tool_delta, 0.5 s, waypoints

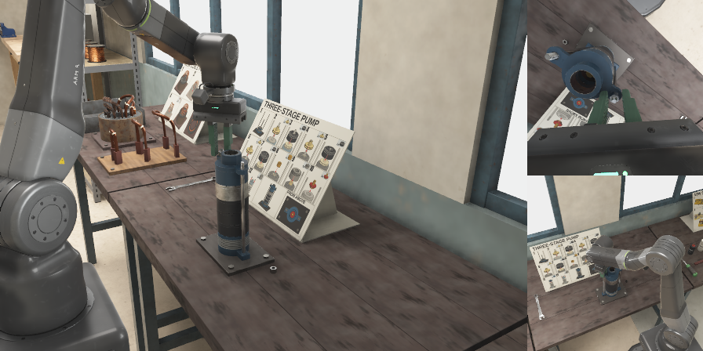R -97 365 1072, 0 100 0, -96 0 30, 21. Base. Camera 606, 0 37 93, 100 0 0

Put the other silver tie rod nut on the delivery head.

R501494468500499498500 B500500500
